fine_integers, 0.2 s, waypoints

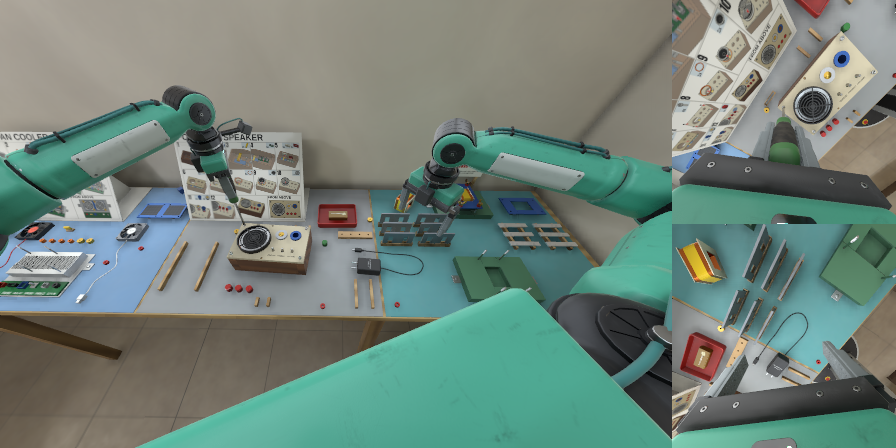R 424 -373 185, 0 0 -100, -94 -34 0, 110. L 662 79 222, 1 -2 -100, -100 -7 -1, 29. Base. Head -20 49. Camera 128 -29 613, 62 -23 -75, -34 -94 0
42435,-37337,18503,-25680,18017,-26,11000,66247,7861,22188,22951,-21315,381,2876,0,0,0,-3506,8493

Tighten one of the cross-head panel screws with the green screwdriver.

42431,-37336,18470,-25683,18017,-22,11000,66067,7876,21895,16715,-26354,258,0,6,4,2,-3522,8493
